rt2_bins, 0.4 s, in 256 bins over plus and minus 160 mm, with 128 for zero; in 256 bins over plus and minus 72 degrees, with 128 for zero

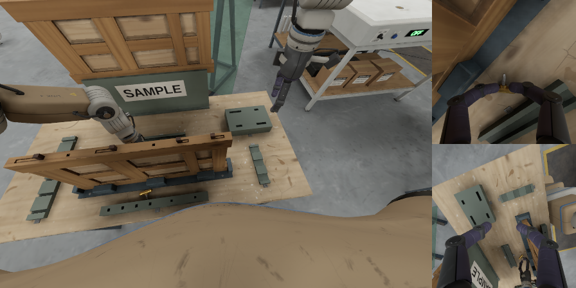R 376 -218 310, 0 1 -100, -93 36 0, 45, tips 0 -31 146, 0 30 146. L 384 256 19, -12 -4 -99, 67 73 -11, 14, tips 0 16 130, 0 -15 130. Base. Camera 87 -8 610, 49 -7 -87, -13 -99 0

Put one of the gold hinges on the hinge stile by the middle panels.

0 128 128 128 128 128 128 164 128 128 128 128 128 128 127 127 116 128 128 128 226 128 128 128 128 128 128 128 128 128
